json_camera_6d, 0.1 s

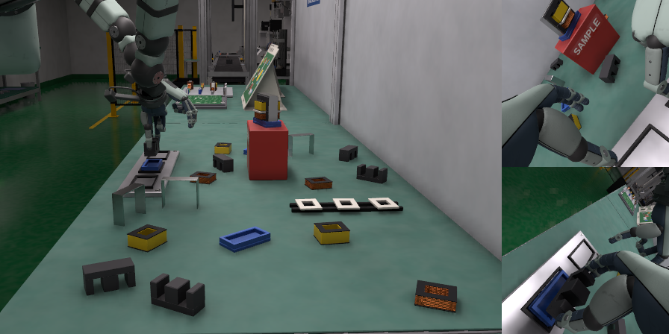R -238 -60 1234, -1 97 25, -4 -25 97, 59, tips 13 3 104, 20 75 105, 5 75 105, -8 36 47. L -199 -116 1354, -1 97 26, -100 -3 7, 70, tips 12 2 105, 20 -81 106, 5 -81 106, -9 -34 55. Base. Camera 342, 1 -97 -26
{"right": {"position": [-0.238, -0.060, 1.234], "rotation": [-0.999, 0.002, -0.039, -0.038, -0.253, 0.967], "gripper": 0.059, "thumb": [0.013, 0.003, 0.104], "index": [0.020, 0.075, 0.105], "middle": [0.005, 0.075, 0.105], "ring": [-0.008, 0.036, 0.047]}, "left": {"position": [-0.199, -0.116, 1.354], "rotation": [-0.076, 0.256, -0.964, -0.997, -0.028, 0.071], "gripper": 0.070, "thumb": [0.012, 0.002, 0.105], "index": [0.020, -0.081, 0.106], "middle": [0.005, -0.081, 0.106], "ring": [-0.009, -0.034, 0.055]}, "base": [0.000, 0.000, 0.000]}

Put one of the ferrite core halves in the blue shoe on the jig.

{"right": {"position": [-0.241, -0.048, 1.242], "rotation": [-0.999, 0.002, -0.039, -0.038, -0.255, 0.966], "gripper": 0.045, "thumb": [0.014, 0.027, 0.102], "index": [0.020, 0.062, 0.105], "middle": [0.005, 0.063, 0.104], "ring": [-0.008, 0.036, 0.047]}, "left": {"position": [-0.198, -0.115, 1.354], "rotation": [-0.075, 0.257, -0.963, -0.997, -0.028, 0.071], "gripper": 0.070, "thumb": [0.012, 0.003, 0.105], "index": [0.020, -0.080, 0.106], "middle": [0.005, -0.081, 0.106], "ring": [-0.009, -0.034, 0.055]}, "base": [0.000, 0.000, 0.000]}
